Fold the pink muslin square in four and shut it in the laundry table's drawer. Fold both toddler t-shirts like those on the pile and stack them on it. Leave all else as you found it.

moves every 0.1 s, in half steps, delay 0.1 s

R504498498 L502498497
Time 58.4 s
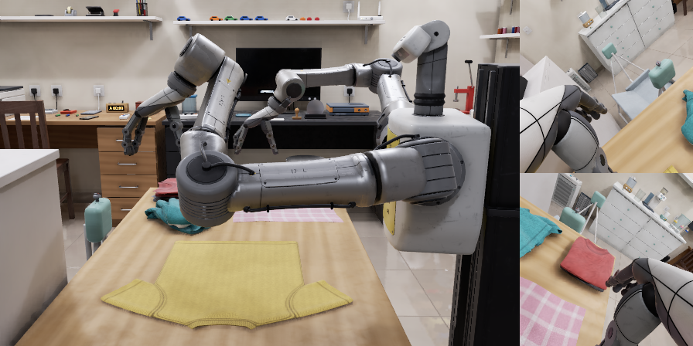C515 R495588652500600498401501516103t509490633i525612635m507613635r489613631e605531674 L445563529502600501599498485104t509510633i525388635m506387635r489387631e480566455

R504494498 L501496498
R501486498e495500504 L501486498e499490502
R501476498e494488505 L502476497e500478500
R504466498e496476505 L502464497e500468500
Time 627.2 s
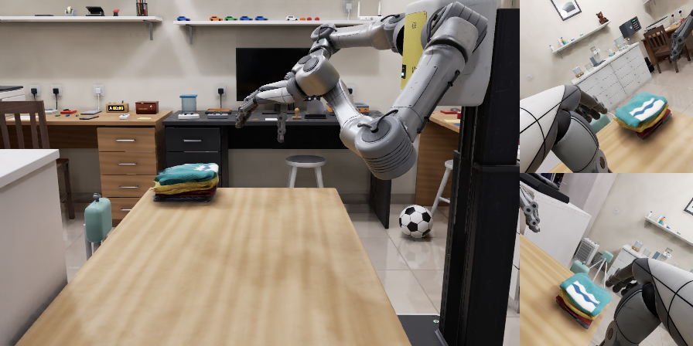C515 R501563663474594479406470482103t509490633i525612635m507612635r489613631e567499758 L503563599476594522592530474104t509510633i525388635m507388636r489387631e567558505

hold
hold
R503498500
hold
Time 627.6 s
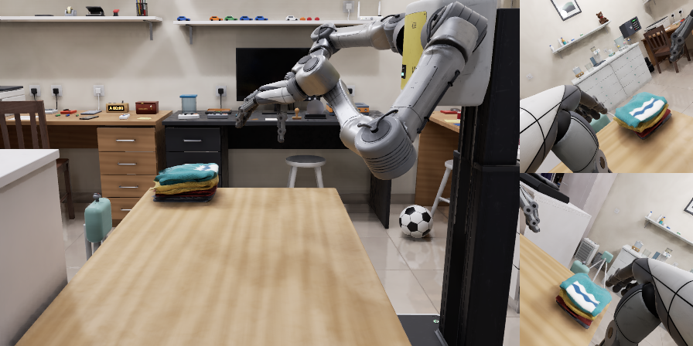C515 R501563663474594479406470482103t509490633i525612635m507612635r489613631e567499758 L504563599476594522592530474104t509510633i525388635m507388636r489387631e567558505

hold
hold
hold
hold
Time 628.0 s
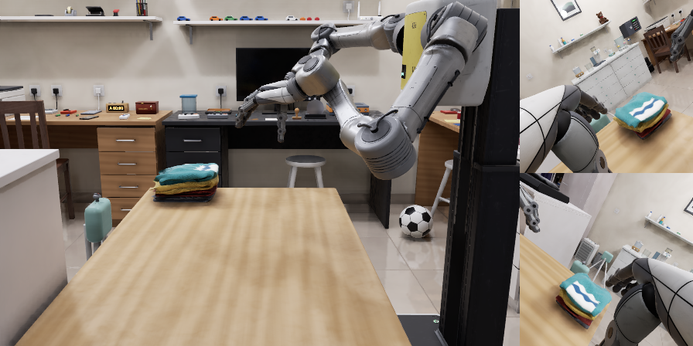C515 R501563663474594479406470482103t509490633i525612635m507612635r489613631e567499759 L504563599476594522592530474104t509510633i525388635m507388636r489387631e567558505

done
